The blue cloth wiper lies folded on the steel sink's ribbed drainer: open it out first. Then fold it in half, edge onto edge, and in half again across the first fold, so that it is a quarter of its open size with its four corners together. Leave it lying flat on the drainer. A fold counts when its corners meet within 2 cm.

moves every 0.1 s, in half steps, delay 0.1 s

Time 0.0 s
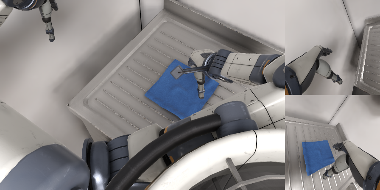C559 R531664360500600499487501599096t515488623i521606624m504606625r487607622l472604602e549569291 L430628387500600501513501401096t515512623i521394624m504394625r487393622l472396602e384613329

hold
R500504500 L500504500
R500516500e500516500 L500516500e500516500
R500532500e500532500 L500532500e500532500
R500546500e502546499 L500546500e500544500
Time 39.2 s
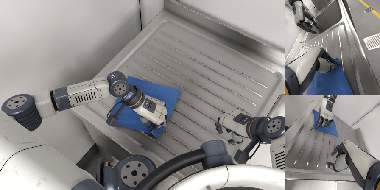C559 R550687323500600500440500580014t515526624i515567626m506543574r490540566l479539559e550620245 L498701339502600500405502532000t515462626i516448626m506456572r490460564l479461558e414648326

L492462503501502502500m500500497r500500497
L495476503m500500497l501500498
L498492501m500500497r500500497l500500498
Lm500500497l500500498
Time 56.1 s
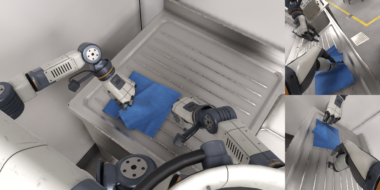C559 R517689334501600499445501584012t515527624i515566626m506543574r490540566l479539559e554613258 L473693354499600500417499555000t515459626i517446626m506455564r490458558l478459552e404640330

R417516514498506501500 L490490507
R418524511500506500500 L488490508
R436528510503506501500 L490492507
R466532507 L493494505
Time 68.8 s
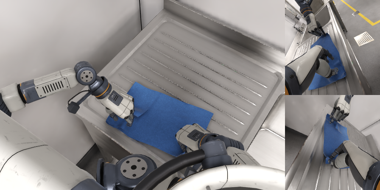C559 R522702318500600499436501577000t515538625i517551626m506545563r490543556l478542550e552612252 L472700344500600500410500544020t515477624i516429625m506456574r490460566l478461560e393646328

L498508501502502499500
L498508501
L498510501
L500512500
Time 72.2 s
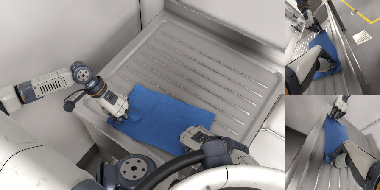C559 R525703317500600499436501577000t515538625i517551626m506545563r490543556l478542550e551614249 L467703347498600501411498545000t515460625i516446626m506456572r490460564l479461558e391647328

R504480502 L497480509499490498500m500500497r500500497
R512446506500498500500 L493446525500476493500m500500497l501500498
R517426510500496500500 L492420537500468490500m500500497r500500497l500500498
R517424515500494500500 L493416543500468490500m500500497l500500498
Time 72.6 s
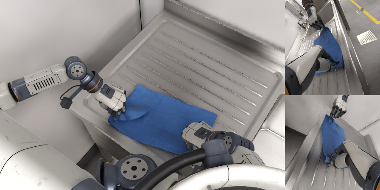C559 R526695318500600499435501576000t515538625i517551626m506545563r490543556l478542550e550612246 L466696350501600501406501534000t515459625i516446626m506456569r490460561l480461555e388645328

R523426523 L504420551500468490500m500500497r500499497l500500498e486460507
R528430530500496500500 L513430557500468490500t502484495m500500497l500499498e501464509
R534436535501496502500 L519436562500466490500m500500497e514470510
R536438538501496502500 L525438568500466490500m500499498r499499498e523472509
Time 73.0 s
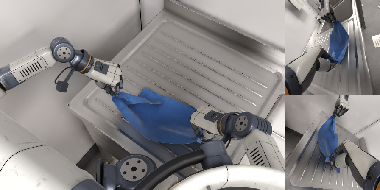C559 R532679323501600500432501573000t515538625i517551626m506545563r490543556l478542550e548611244 L468679362509600502401508511000t514459625i516446626m506456565r491459558l479460552e385638329

R536440541498496501500 L528442568500466490500m500499498l500499499e527470508
R536442541500496500500 L528444566500468490500r499499499e532470507
R536442541500496500500 L529446567500468490500r500498499l500499499e538472505
R537444543500496500500 L532446568500466490500e541464503
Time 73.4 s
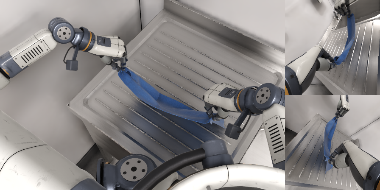C559 R541664333500600500429500571000t515538625i517551626m506545563r490543556l478542550e552613253 L475665379516599505403517483000t514459625i516446626m506455563r490458556l478459551e393630331

R537448547500496500500e512502528 L537448567502466489500e548454503
R539452549500496500500e516510559 L539452568503466491500e558452499
R535458544 L535458558502470492500e561464494
R527470532500496500500 L528468544501478494500
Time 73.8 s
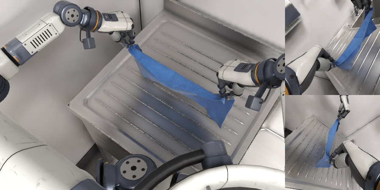C559 R548655342500600500427500569000t515538625i517551626m506545563r490543556l478542550e555614262 L482655391521597509410523462000t514459625i516446626m506455562r490457556l478458551e402622332

R514482517500498500500 L517482525502488496500
R505492507
hold
L498500501
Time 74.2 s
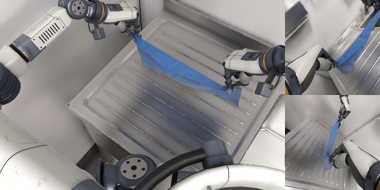C559 R551651345500600500427500568000t515538625i517551626m506545563r490543556l478542550e557615268 L485652396523597512414525456000t514459625i516446626m506455562r490457556l478458551e410619330

hold
hold
hold
hold
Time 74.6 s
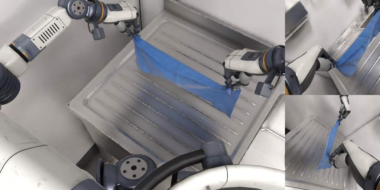C559 R551651345500600500427500568000t515538625i517551626m506545563r490543556l478542550e557615268 L485652396523597512414525456000t514459625i516446626m506455562r490457556l478458551e410619330

hold
hold
hold
hold
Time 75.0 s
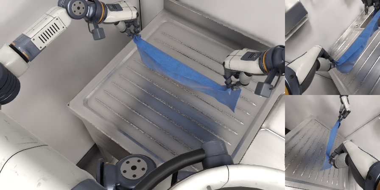C559 R551651345500600500427500568000t515538625i517551626m506545563r490543556l478542550e557615268 L485652396523597512414525456000t514459625i516446626m506455562r490457556l478458551e410619330

hold
hold
hold
hold
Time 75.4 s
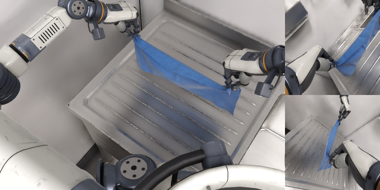C559 R551651345500600500427500568000t515538625i517551626m506545563r490543556l478542550e557615268 L485652396523597512414525456000t514459625i516446626m506455562r490457556l478458551e410619330

hold
hold
hold
hold
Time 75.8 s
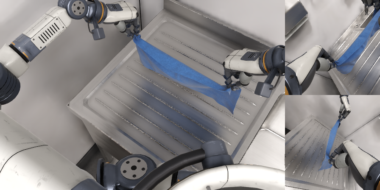C559 R551651345500600500427500568000t515538625i517551626m506545563r490543556l478542550e557615268 L485652396522597512414525456000t514459625i516446626m506455562r490457556l478458551e410619330

hold
hold
hold
hold
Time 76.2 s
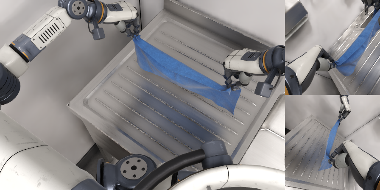C559 R551651345500600500427500568000t515538625i517551626m506545563r490543556l478542550e557615268 L485652396522597512414525456000t514459625i516446626m506455562r490457556l478458551e410619330

hold
hold
hold
hold
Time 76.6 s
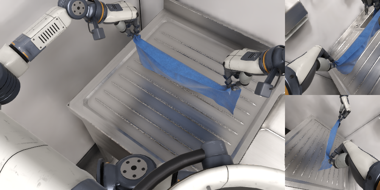C559 R551651345500600500427500568000t515538625i517551626m506545563r490543556l478542550e557615268 L485652396523597512414525456000t514459625i516446626m506455562r490457556l478458551e410619330

hold
hold
hold
hold
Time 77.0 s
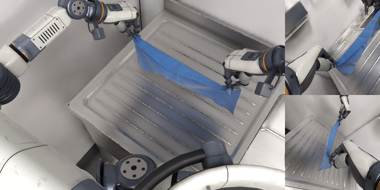C559 R551651345500600500427500568000t515538625i517551626m506545563r490543556l478542550e557615268 L485652396523597512414525456000t514459625i516446626m506455562r490457556l478458551e410619330

hold
hold
hold
hold
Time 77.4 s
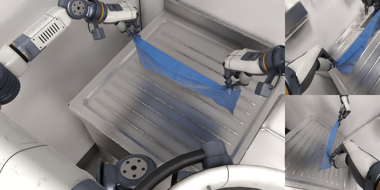C559 R551651345500600500427500568000t515538625i517551626m506545563r490543556l478542550e557615268 L485652396522597512414525456000t514459625i516446626m506455562r490457556l478458551e410619330

hold
hold
hold
hold
hold
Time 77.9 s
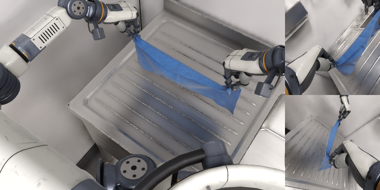C559 R551651345500600500427500568000t515538625i517551626m506545563r490543556l478542550e557615268 L485652396522597512414525456000t514459625i516446626m506455562r490457556l478458551e410619330

hold
hold
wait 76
R502532496 L496532501
R500564493 L489564498
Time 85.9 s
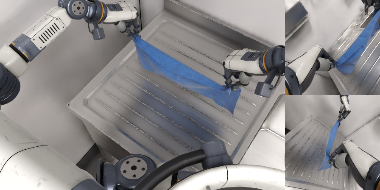C559 R551651345500600500427500568000t515538625i517551626m506545563r490543556l478542550e557615268 L485652396522597512414525456000t514459625i516446626m506455562r490457556l478458551e410619330

R490572482 L481570486
R481564469 L473562472
R472556459502500499500 L468556461500502500500e432516503
R467550455 L467552455498506501500
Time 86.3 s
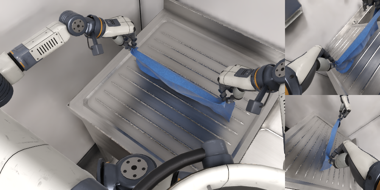C559 R548667340500600500427500568000t515538625i517551626m506545563r490543556l478542550e555614260 L480667392523597512414526456000t514459625i516446626m506455562r490457556l478458551e397627332

R465550453 L464550455497516507500
R465548453500498500500 L464548455495528513500
R464548455 L467546455494532516500
R464548455 L468546457496532515500
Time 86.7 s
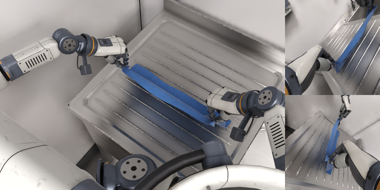C559 R541677331500600500427500568000t515538625i517551626m506545563r490543556l478542550e553613254 L473677383519598508408520466000t514459625i516446626m506455562r490457556l478458551e390631331

R464550452499500498500 L467548455496532515500
R465548453 L467548455495530513500
R465548453 L465548453498528511500
R464550452 L465550453500526510500e474516491
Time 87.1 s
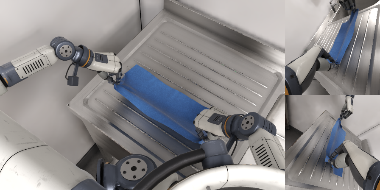C559 R532689320501600500427500568000t515538625i517551626m506545563r490543556l478542550e549611246 L464689372508600501401508491000t514459625i516446626m506455562r490457556l478458551e385637329

R464548452 L464548455498524508500e474512491
R465548453 L467546455498524508500
R473538465 L473536465500520507500
R483524475 L481526476499514506500
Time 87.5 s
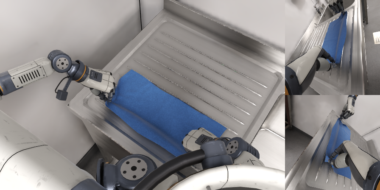C559 R525699310501600500427500568000t515538625i517551626m506545563r490543556l478542550e547611243 L457699362502600501400502509000t514459625i516446626m506455562r490457556l478458551e380640327

R491512487 L492514488
hold
hold
hold
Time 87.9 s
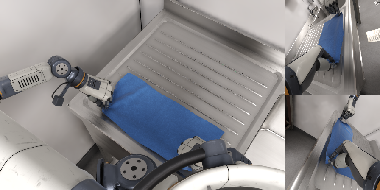C559 R523702307501600500427500568000t515538625i517551626m506545563r490543556l478542550e547611242 L455701359500600500401500513000t514459625i516446626m506455562r490457556l478458551e379641327

R501462502500492500500e486500480 L501462502500498500500
R503426505500484500500e477500467 L502424503500496500500
R503410505500480500500 L501408504500494500500
R502414503498480501500 L502414503500494500500
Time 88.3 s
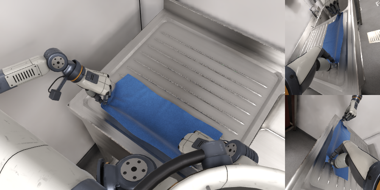C559 R523691308501600501422500562000t515538625i517551626m506545563r490543556l478542550e545611238 L456691360500600500401500511000t514459625i516446626m506455562r490457556l478458551e378636328

R501412504498482501500 L502414503500494500500e495450503
R501410504499482503500e495514486 L502414503500494500500e497448502
R501412502499484503500e500520493 L501414502499492498500
R501412502498488501500e502510496 L500414500499492496500
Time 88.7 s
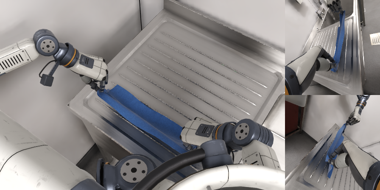C559 R524670308500600500413500549000t515538625i517551626m506545563r490543556l478542550e542612235 L456669360501600500400501505000t514459625i516446626m506455562r490457556l478458551e376624328

R498410501498496501500e506518501 L498414501500490493500
R501420504500504500500e512534506 L499422503500488490500
R516464520500506500500e521528520 L514466520499488488500
R532514539498506501500 L527516540501488487500
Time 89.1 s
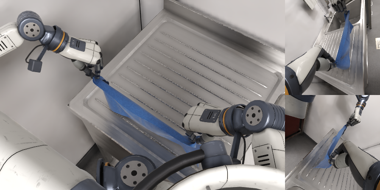C559 R525655310501600500413500550000t515538625i517551626m506545563r490543556l478542550e544616236 L457655362508600501400508497000t514459625i516446626m506455562r490457556l478458551e375618327

R539550549498506501500 L536552548501488487500
R536560548500506500500 L536562548501486487500
R536562545502506499500 L536564545500484490500
R539564549502506499500 L537564547502482492500
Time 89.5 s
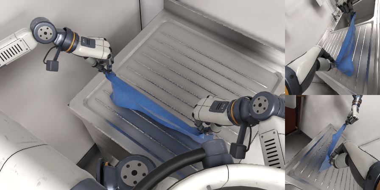C559 R533667320500600500415500553000t515538625i517551626m506545563r490543556l478542550e550618245 L465667372516599502402517487000t514459625i516446626m506455562r490457556l478458551e382627330

R540564550502506499500 L539564549503480493500
R540562550502506499500 L539562549504480495500
R540558550501508497500 L540560550504478495500
R542556551501508497500 L541558552504478495500
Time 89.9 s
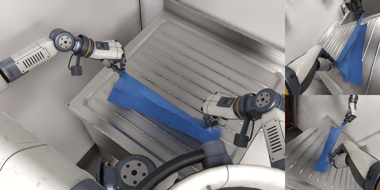C559 R541680332500600500418500558000t515538625i517551626m506545563r490543556l478542550e555620257 L474680383520598506406521472000t514459625i516446626m506455562r490457556l478458551e392635331

R542556551500506500500 L542556554501478494500
R540552550500506500500 L541550552502480496500
R524532532 L526532533503486498500
L508510512
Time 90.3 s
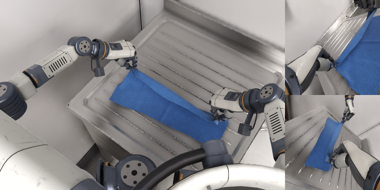C559 R549690341499600499421500561000t515538625i517551626m506545563r490543556l478542550e557623267 L481690393522597509411523461000t514459625i516446626m506455562r490457556l478458551e406640330

R500498500
R500498500502500499500
R501500502502500499500
hold
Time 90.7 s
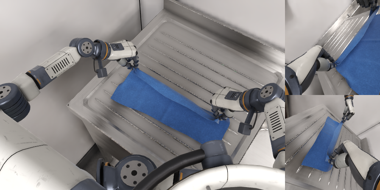C559 R549691341500600500421500561000t515538625i517551626m506545563r490543556l478542550e557623268 L481690393522597510412524460000t514459625i516446626m506455562r490457556l478458551e408641329

hold
hold
hold
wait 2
R493492486500498500500 L489492481498510504500
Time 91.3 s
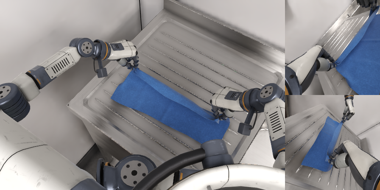C559 R549691341500600500421500561000t515538625i517551626m506545563r490543556l478542550e557623268 L481690393522597510412524460000t514459625i516446626m506455562r490457556l478458551e408641329

R485484471500494500500 L477484460497520509500e457478512
R482486464500494500500 L471484452496524512500
R481494462500494500500 L472490449496524515500
R484510467500494500500 L476504451495526513500
